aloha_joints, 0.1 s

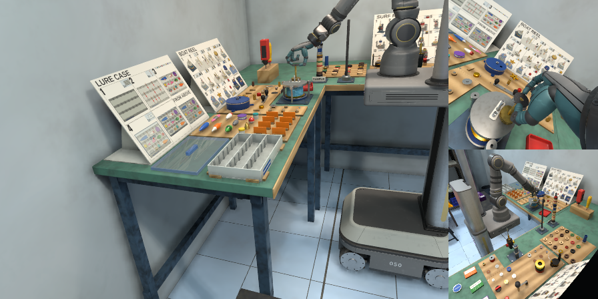R joints -9 1 -16 139 114 19 -109, 459 33 943, 18 27 -95, 98 -1 19, 15, tips 14 20 91, 14 56 92, 5 38 53. Torso joints 531. Base. Camera 167 1428 1223, 40 -82 -42, -91 -39 -11
[-0.158, 0.014, -0.271, 2.429, 1.982, 0.327, -1.904, 0.18, 0.014, 0.020, 0.091, 0.014, 0.056, 0.092, 0.005, 0.038, 0.053, 0.531, 0.000, 0.000, 0.000]

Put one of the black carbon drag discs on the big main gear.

[-0.158, 0.021, -0.272, 2.428, 1.995, 0.331, -1.917, 0.00, 0.013, 0.022, 0.089, 0.016, 0.049, 0.089, 0.005, 0.038, 0.053, 0.531, 0.000, 0.000, 0.000]
